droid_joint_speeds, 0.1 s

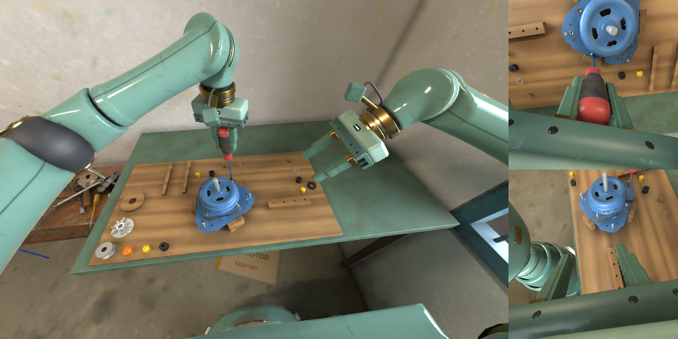R joints 73 67 -55 124 -87 81 -62, 401 -167 247, -1 71 -71, 100 1 -1, 58. L joints 94 11 -69 84 136 -141 -75, 508 26 233, 1 1 -100, 35 94 1, 29. Torso joints 291. Base. Camera 162 -9 524, 65 -7 -75, -11 -99 0

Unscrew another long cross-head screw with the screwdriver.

[0.01, 0.01, 0.01, 0.00, 0.01, 0.01, 0.00, 0.47, 0.04, -0.04, -0.03, -0.01, 0.02, -0.01, -2.21, 1.00, -0.004, 0.000, 0.000, 0.00]
